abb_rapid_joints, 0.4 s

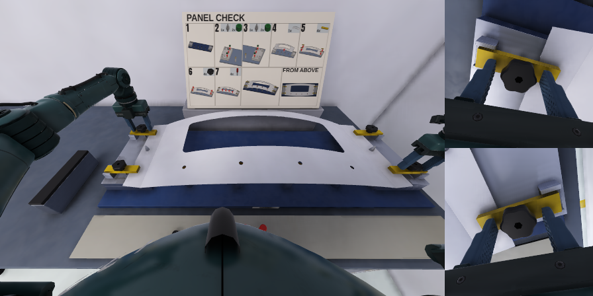R joints 57 74 -50 58 78 -92 166, 414 -642 97, -1 -1 -100, -10 -100 1, 58. L joints 83 33 -81 44 82 -89 -167, 618 347 97, 0 0 -100, 6 -100 0, 58. Torso joints 362. Base. Head 0 46. Camera 110 0 495, 70 0 -72, 0 -100 0
T_ROB_R: MoveAbsJ [56.8,74.5,-50.1,58.4,78.3,-92.4,166.2], vmax, fine, tool0;
T_ROB_R: g_MoveTo 58.3;
T_ROB_L: MoveAbsJ [83.0,33.1,-80.9,43.7,82.3,-89.2,-166.6], vmax, fine, tool0;
T_ROB_L: g_MoveTo 57.8;
Set_torso [361.7];
Set_base [0.0,0.0,0.0];
Set_head [0.0,45.7];

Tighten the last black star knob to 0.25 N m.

T_ROB_R: MoveAbsJ [56.3,74.9,-49.9,59.2,78.8,-91.8,156.6], vmax, fine, tool0;
T_ROB_L: MoveAbsJ [82.7,33.2,-80.1,43.6,82.1,-89.3,-157.4], vmax, fine, tool0;
T_ROB_L: g_MoveTo 58.1;
Set_base [0.0,-0.1,0.0];
